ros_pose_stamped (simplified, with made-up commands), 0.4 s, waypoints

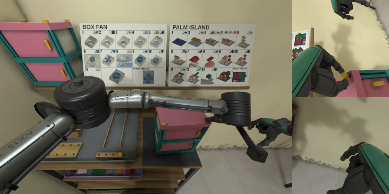R 301 -538 1001, 3 7 -100, 93 -37 0, 49, tips 15 3 125, 15 90 125, 6 43 74, -10 40 66, -21 39 60. L 345 -309 1096, 50 8 -86, -22 97 -4, 5, tips 15 -32 124, 16 -61 126, 7 -44 67, -10 -41 60, -22 -40 54. Base. Head -6 36. Camera 102 -9 1422, 78 -9 -61, -11 -99 0
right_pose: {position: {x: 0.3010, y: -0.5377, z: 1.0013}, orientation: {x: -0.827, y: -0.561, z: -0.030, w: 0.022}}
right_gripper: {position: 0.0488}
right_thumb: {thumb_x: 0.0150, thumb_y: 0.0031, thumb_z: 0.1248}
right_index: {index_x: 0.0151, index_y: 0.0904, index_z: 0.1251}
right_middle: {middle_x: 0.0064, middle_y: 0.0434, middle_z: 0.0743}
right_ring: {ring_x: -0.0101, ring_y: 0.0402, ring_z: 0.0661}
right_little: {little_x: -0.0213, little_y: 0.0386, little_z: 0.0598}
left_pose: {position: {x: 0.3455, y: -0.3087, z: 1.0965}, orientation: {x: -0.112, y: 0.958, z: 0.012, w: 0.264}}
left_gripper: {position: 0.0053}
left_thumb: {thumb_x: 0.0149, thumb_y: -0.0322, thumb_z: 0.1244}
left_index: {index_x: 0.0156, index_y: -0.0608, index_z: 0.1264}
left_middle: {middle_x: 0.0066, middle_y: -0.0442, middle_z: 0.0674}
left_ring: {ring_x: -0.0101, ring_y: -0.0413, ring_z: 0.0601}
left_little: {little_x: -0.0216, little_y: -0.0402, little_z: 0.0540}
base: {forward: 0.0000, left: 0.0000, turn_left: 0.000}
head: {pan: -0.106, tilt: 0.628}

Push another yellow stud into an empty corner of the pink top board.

right_pose: {position: {x: 0.3010, y: -0.5378, z: 1.0011}, orientation: {x: -0.827, y: -0.561, z: -0.030, w: 0.022}}
right_gripper: {position: 0.0485}
right_thumb: {thumb_x: 0.0148, thumb_y: 0.0031, thumb_z: 0.1248}
right_index: {index_x: 0.0150, index_y: 0.0904, index_z: 0.1251}
right_middle: {middle_x: 0.0065, middle_y: 0.0434, middle_z: 0.0744}
right_ring: {ring_x: -0.0102, ring_y: 0.0403, ring_z: 0.0661}
right_little: {little_x: -0.0212, little_y: 0.0386, little_z: 0.0598}
left_pose: {position: {x: 0.3443, y: -0.3090, z: 1.0928}, orientation: {x: -0.112, y: 0.958, z: 0.012, w: 0.264}}
left_gripper: {position: 0.0000}
left_thumb: {thumb_x: 0.0157, thumb_y: -0.0384, thumb_z: 0.1227}
left_index: {index_x: 0.0164, index_y: -0.0544, index_z: 0.1244}
left_middle: {middle_x: 0.0065, middle_y: -0.0443, middle_z: 0.0671}
left_ring: {ring_x: -0.0098, ring_y: -0.0421, ring_z: 0.0595}
left_little: {little_x: -0.0211, little_y: -0.0408, little_z: 0.0533}
